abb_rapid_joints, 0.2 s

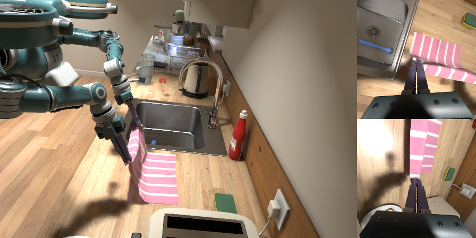R joints 83 54 -97 110 -121 67 -30, 421 -210 1065, 44 0 -90, 90 6 43, 2. L joints 87 17 -101 96 60 -73 -71, 420 32 1066, 43 -3 -90, 35 -92 20, 2. Torso joints 715. Camera 535 -920 1576, 4 89 -45, 99 1 11
T_ROB_R: MoveAbsJ [83.3,54.1,-96.8,109.6,-121.1,66.6,-30.3], vmax, fine, tool0;
T_ROB_R: g_MoveTo 2.1;
T_ROB_L: MoveAbsJ [87.3,17.2,-101.5,95.9,59.9,-73.1,-70.8], vmax, fine, tool0;
T_ROB_L: g_MoveTo 2.2;
Set_torso [714.9];

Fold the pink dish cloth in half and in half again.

T_ROB_R: MoveAbsJ [81.0,55.2,-99.9,112.3,-120.3,66.3,-29.1], vmax, fine, tool0;
T_ROB_R: g_MoveTo 4.1;
T_ROB_L: MoveAbsJ [83.9,16.0,-103.1,97.7,61.3,-74.9,-68.0], vmax, fine, tool0;
T_ROB_L: g_MoveTo 4.4;
